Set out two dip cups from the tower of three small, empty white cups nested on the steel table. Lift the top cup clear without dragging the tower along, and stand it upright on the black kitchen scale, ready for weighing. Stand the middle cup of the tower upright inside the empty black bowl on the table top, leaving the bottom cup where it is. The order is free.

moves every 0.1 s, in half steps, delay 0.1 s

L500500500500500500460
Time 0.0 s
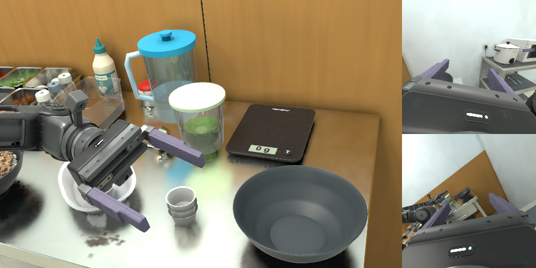C532 R477589217549507587580536452110e369545160 L481589357579507438438519424110e371553345

L500504507499494504460
L500512517499486512460
L500520529498474521500
L498528542497464529500
L496534548498458535468
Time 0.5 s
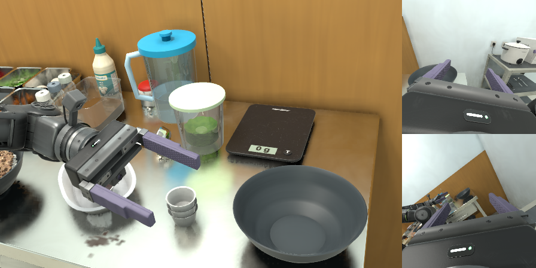C532 R477589217549507587580536452110e369545160 L481592362585516450448512415097e371549340

L494538552498454538500
L494538552497454537500
L491538552497454537500
L490538554497454537500e543450445
L488536553497454537500
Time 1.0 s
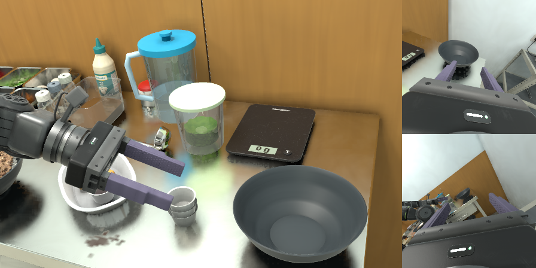C532 R477589217549507587580536452110e369545160 L479603376588546487487497401069e379533323

L487536551498454535500
L487536551500456536500
L486532546499460533500
L488526538498466528500
L491518528499476519500
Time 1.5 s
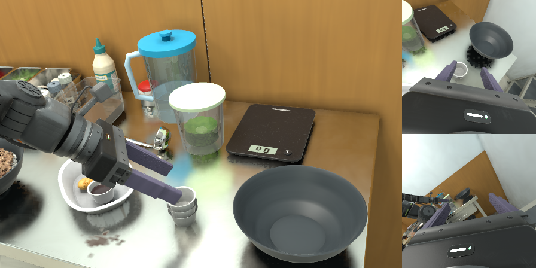C532 R477589217549507587580536452110e369545160 L475612389567572518528498404069e396520313

L493512517499484512500
L496506509500490507500
L498504506499494504500
hold
hold
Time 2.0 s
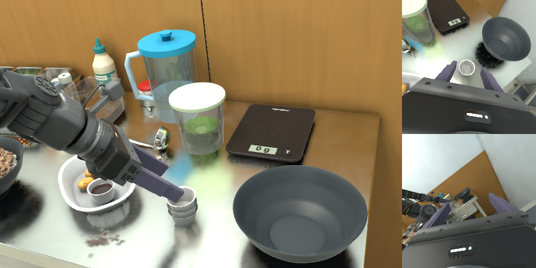C532 R477589217549507587580536452110e369545160 L474615393558578525540500408069e405516311

L502502501502500501500
L507512505
L512526508
L515534513
L517538514500500500497
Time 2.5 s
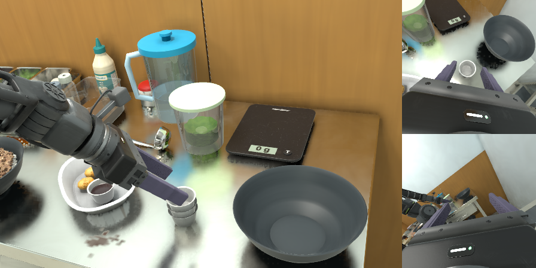C532 R477589217549507587580536452110e369545160 L476619394558578525540500408069e406516314

L514532512
L512524508
L507514505500500500497
L502504501500498500497
hold
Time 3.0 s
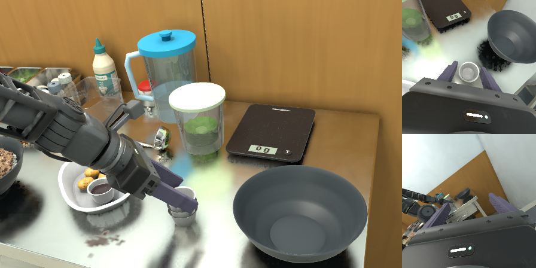C532 R477589217549507587580536452110e369545160 L479625396558578525539500408063e407517324

L500500500500500500497
L500500500
L500500500500500500497
hold
L500498500500500500497
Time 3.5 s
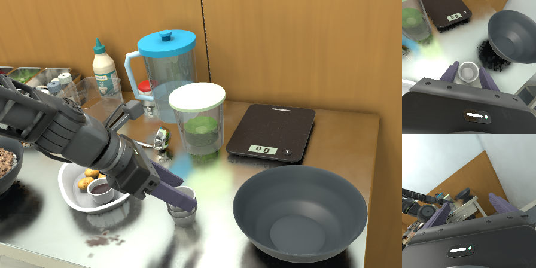C532 R477589217549507587580536452110e369545160 L479625396558578525540500408057e407517324

hold
L500500500500500500497
hold
L500500500500500500497
L500500500500500500497
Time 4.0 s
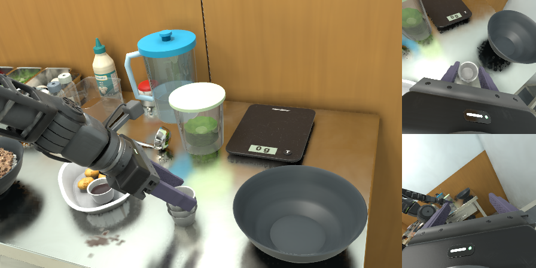C532 R477589217549507587580536452110e369545160 L479625396558578525540500408053e407517324

L500500500500500500497
hold
L500500500500500500497
L500496500
L500484500
L500470500
L501458503
L502452501
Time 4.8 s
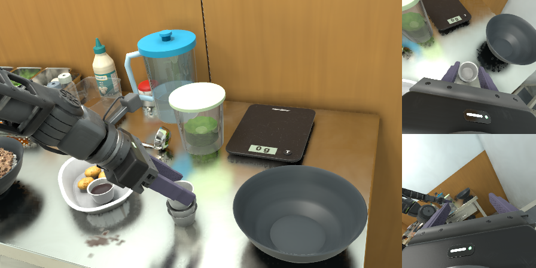C532 R477589217549507587580536452110e369545160 L478621396558578525540500408052e407517321

L500458500
L500470500
L500486500
L500496500
hold
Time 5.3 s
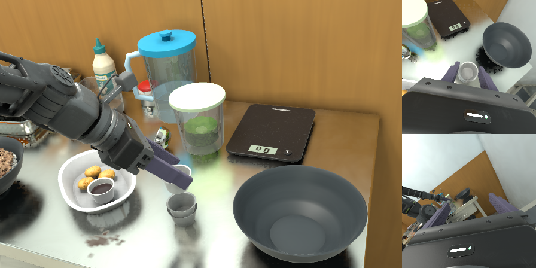C532 R477589217549507587580536452110e369545160 L478613396557578525540500408052e409515314

hold
L516500519500498500500
L532500539500494500500
L549502560500488500500
L561502573500486500500
L566502581500484500500
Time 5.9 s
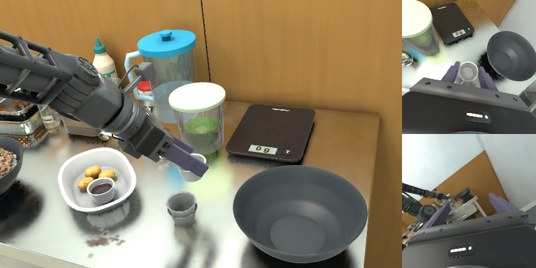C532 R477589217549507587580536452110e369545160 L487613406556578528545500411052e415515321

L569502584501482498500
L570500585503482499500
L569500586503484499500
L569500586501484498500
L568498585501482498500
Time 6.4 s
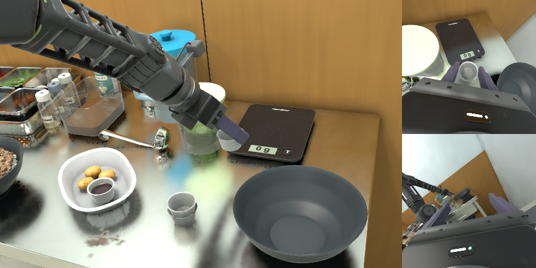C532 R477589217549507587580536452110e369545160 L506614429551578536558500419052e435518338

L568498585503482499500
L569498584503482499500
L569500584501482498500
L566502584501484498500
L562518579503484499500
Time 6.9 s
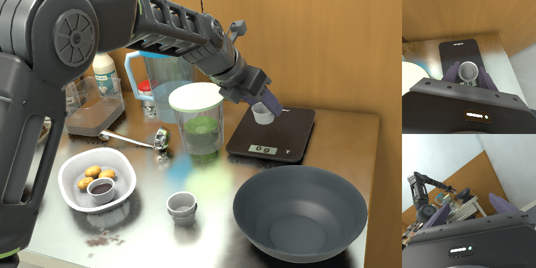C532 R477589217549507587580536452110e369545160 L525614452544579543570499429052e456529351

L553536568503486499500
L532548541504492498500
L510548521504496498500
L500536507
L497524501
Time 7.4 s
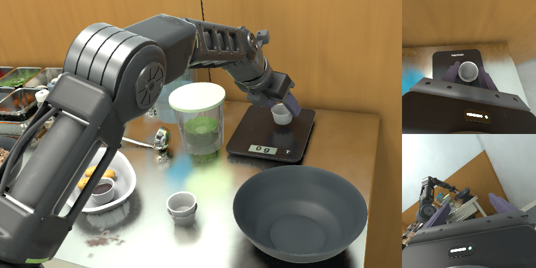C532 R477589218549507587580536452110e369545160 L535626464541578547576500435052e470546360

L498510499
L498502499
hold
hold
hold
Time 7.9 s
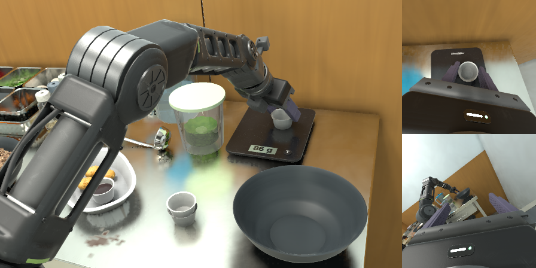C532 R477589217549507587580536452110e369545160 L535628464541578548576500435052e470547361

hold
L496498499
hold
hold
hold
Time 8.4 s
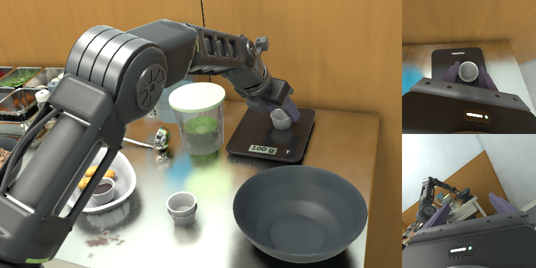C532 R477589217549507587580536452110e369545160 L534628464541578548576500435052e470547361

L498498499500500500516
hold
hold
hold
hold
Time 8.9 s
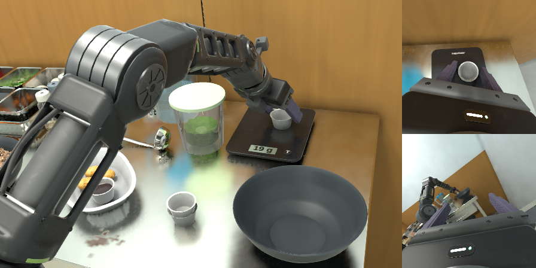C532 R477589217549507587580536452110e369545160 L534628464541578548576500435068e470547360

hold
hold
hold
L496474495
L491448489
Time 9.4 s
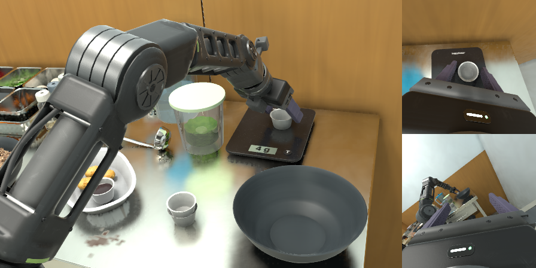C532 R477589218549507587580536452110e369545160 L534628464541578548576500435068e470547361

L480426476
L466422462499502502500
L447436442499506502500
L433462425496510502500
L427482416496512502500
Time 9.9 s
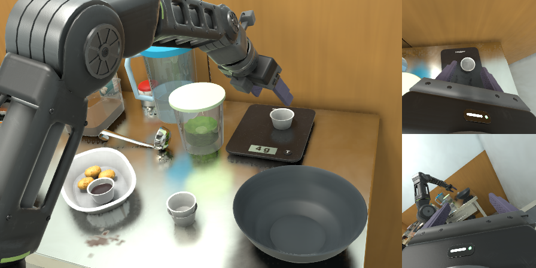C532 R477589217549507587580536452110e369545160 L525610454542578547574501432068e462533352

L426496413498512503500
L426502413498512503500
L426504413496512502500
L425506415496512502500
L425508415497512505500
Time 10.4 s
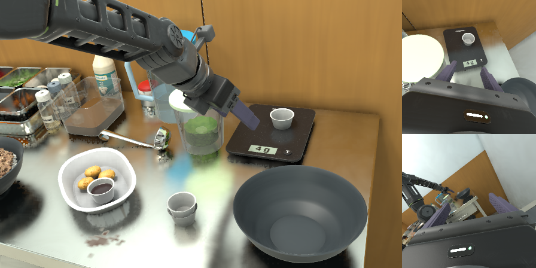C532 R477589217549507587580536452110e369545160 L505610431546579541566500425068e437519340

L426510413497512505500
L426512413496512502500
L426516413496512502500
L427518416497512505500
L435518424498510503500
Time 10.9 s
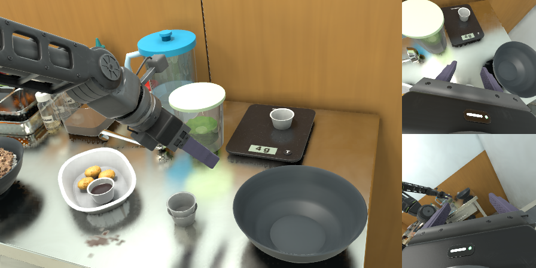C532 R477589217549507587580536452110e369545160 L485613407548581535558501418068e413516325

L448518438496510502500
L463514458
L476510474498504503500
L487506484
L491504492
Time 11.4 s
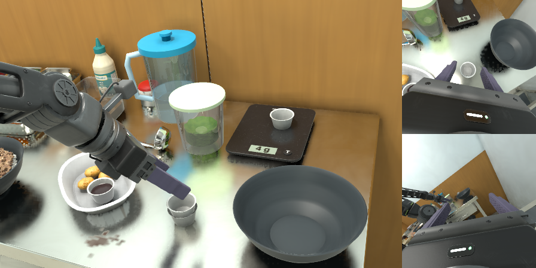C532 R477589217549507587580536452110e369545160 L475616394549582530552500415068e402518313

hold
hold
hold
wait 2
L502502501
hold
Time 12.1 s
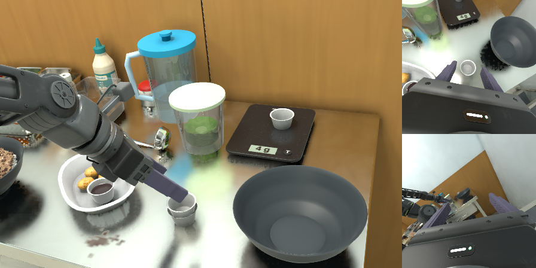C532 R477589217549507587580536452110e369545160 L474617394549582530552500415068e401518312

hold
hold
L505514503
L512530508
L515540510
L515542510500500500497
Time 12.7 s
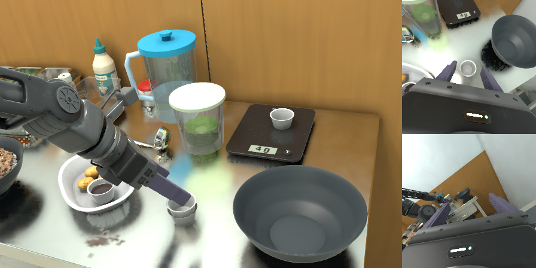C532 R477589217549507587580536452110e369545160 L475620395549582530552500415068e402518316

L513538509
L510530507
L507516505500500500497
hold
hold
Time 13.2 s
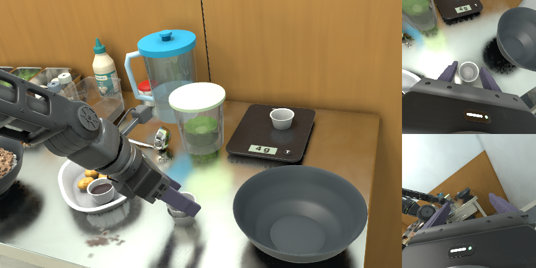C532 R477589217549507587580536452110e369545160 L478629397549582530552500415063e405518326

L498498499500500500497
hold
L500500500500500500497
hold
L500500500500500500497
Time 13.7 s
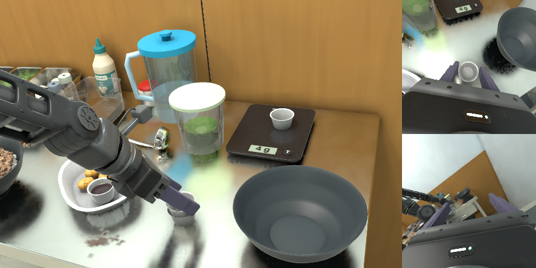C532 R477589217549507587580536452110e369545160 L478629397549582530552500415057e405518326

hold
L500500500500500500497
hold
L502500501500500500497
L502500501500500500497
L500500500
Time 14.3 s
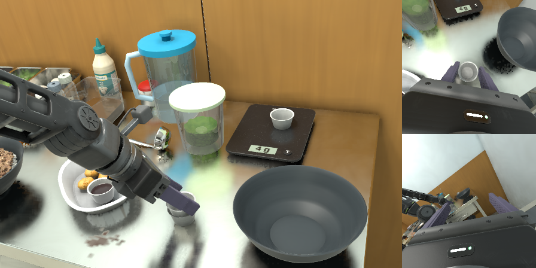C532 R477589217549507587580536452110e369545160 L478629397549582530552500415054e405518326

L500500500500500500497
hold
L500496500
L500484500
L500468500
L500454500
L500446500e490498462
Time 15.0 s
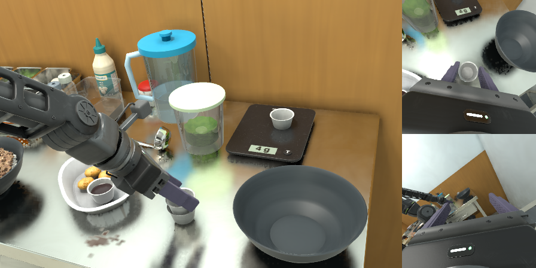C532 R477589217549507587580536452110e369545160 L478625397549582530552500415053e405518323

L500454500
L500468500
L502484501
L502494501500500500497
hold
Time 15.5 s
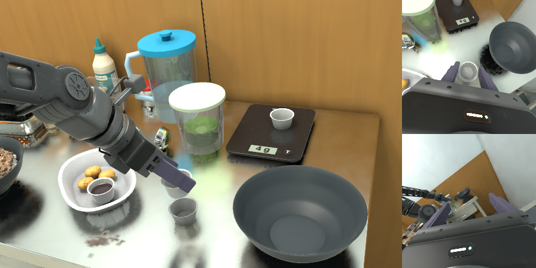C532 R477589217549507587580536452110e369545160 L478615397549582530552500415053e404517316

L500500500
hold
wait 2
L518490495500502500500
L540478488500504500500
L564470481500506500500
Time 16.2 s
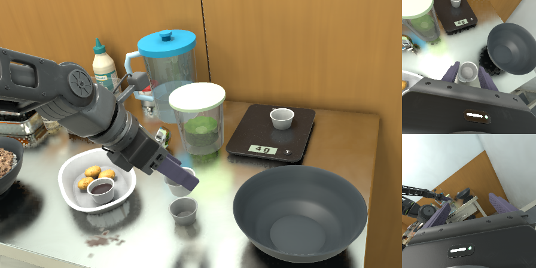C532 R477589217549507587580536452110e369545160 L481613396549582529551500414053e404517316

L582466472500506500500
L594470470500508500500
L599480469501508498500
L602490468501508498500
L602500468499508497500
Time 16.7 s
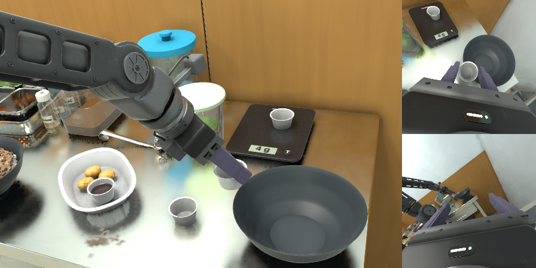C532 R477589217549507587580536452110e369545161 L505606388550582527546501411053e414514317

L596520469498508499500
L584542473500508500500
L562568480501506498500
L538584487
L516578494501502498500
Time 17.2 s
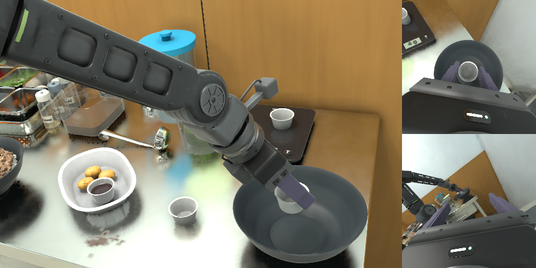C532 R477589217549507587580536452110e369545161 L527618381552582523540500408053e431514326

L503560499
L497540501
L497526501
hold
L497504501
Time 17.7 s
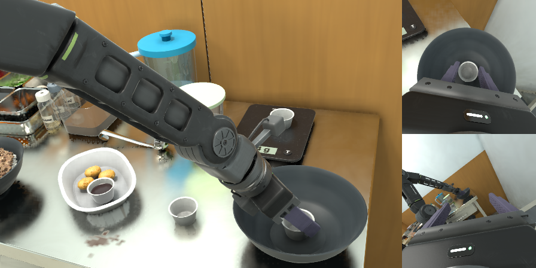C532 R477589217549507587580536452110e369545160 L528631381552582523540500408053e439517334

hold
L500500500
hold
hold
L499500502500500500516
hold
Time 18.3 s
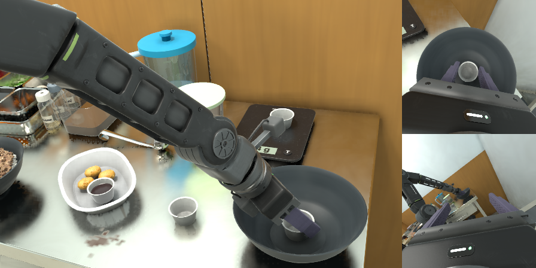C532 R477589217549507587580536452110e369545160 L529631381552582523540500408053e439517335

hold
hold
hold
hold
L498496499
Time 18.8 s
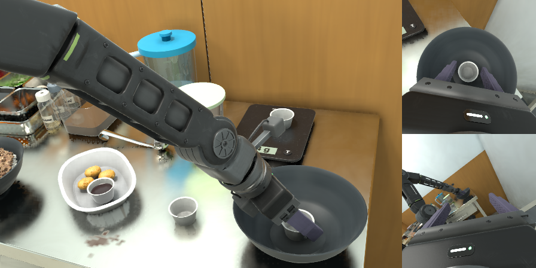C532 R477589217549507587580536452110e369545160 L528631381552582523540500408069e439517335

L497480498
L492460497
L488438497
L485420494500500500521
L483408493
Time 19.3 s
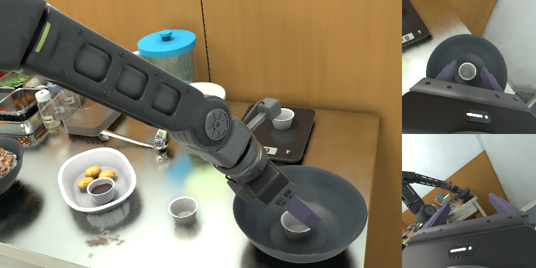C532 R477589217549507587580536452110e369545160 L527623380553582523540501408069e434515330

L483406493
L485410494
L486418495
L489438495
L492458497
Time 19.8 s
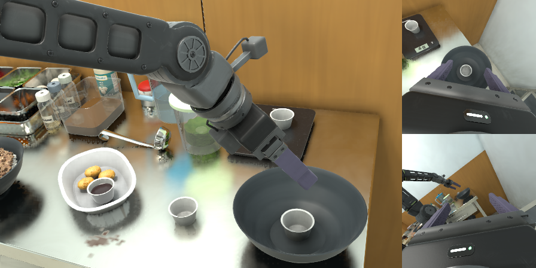C532 R477589217549507587580536452110e369545160 L523597378553582524540501408090e422513317

L497480501
hold
hold
hold
hold
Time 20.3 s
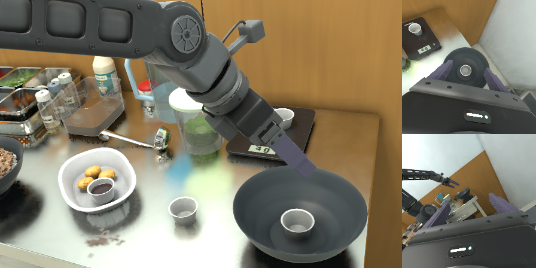C532 R477589217549507587580536452110e369545160 L522593378552582523540501408090e421513315

hold
hold
hold
hold
hold
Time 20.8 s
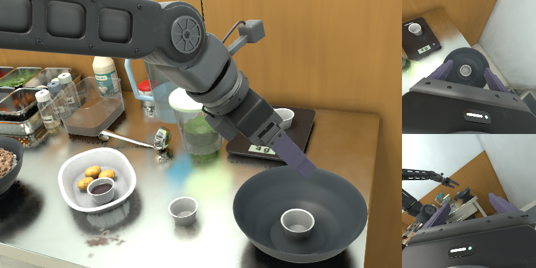C532 R477589217549507587580536452110e369545160 L522593378552582523540501408090e421513315

done
